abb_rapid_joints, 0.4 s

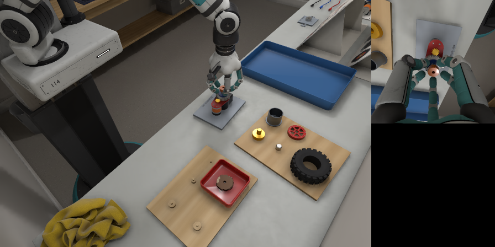R joints -38 42 96 0 42 -97, 507 347 106, 0 0 -100, -71 71 0, 36, tips 0 -26 147, 25 -8 146, 15 21 146, -16 21 147, -25 -8 146. Torso joints 780. Camera 849 -212 680, -46 46 -76, 78 62 -9
MoveAbsJ [-37.7,42.0,96.1,0.2,42.0,-97.3], vmax, fine, tool0;
g_MoveTo 35.8;
Set_thumb [0.0,-25.8,146.5];
Set_index [24.9,-8.1,146.4];
Set_middle [14.7,21.0,146.1];
Set_ring [-15.6,21.2,146.7];
Set_little [-25.0,-8.1,146.5];
Set_torso [780.0];

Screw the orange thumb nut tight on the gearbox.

MoveAbsJ [-37.8,41.9,96.3,-0.1,41.7,-141.3], vmax, fine, tool0;
g_MoveTo 36.1;
Set_thumb [0.0,-25.9,146.5];
Set_index [25.0,-8.2,146.4];
Set_middle [15.0,20.5,146.2];
Set_ring [-15.6,21.4,146.6];
Set_little [-25.2,-8.4,146.5];
